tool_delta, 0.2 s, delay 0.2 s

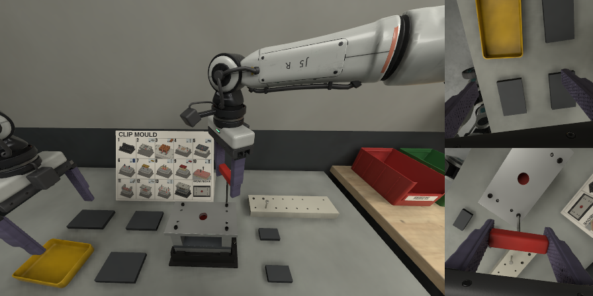R 13 281 296, 0 100 0, -44 0 90, 75. L -397 349 229, 0 100 0, 3 0 100, 128. Base. Camera 527, 0 51 86, 100 0 0

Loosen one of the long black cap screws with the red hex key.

R501501511500500494490 L500499500
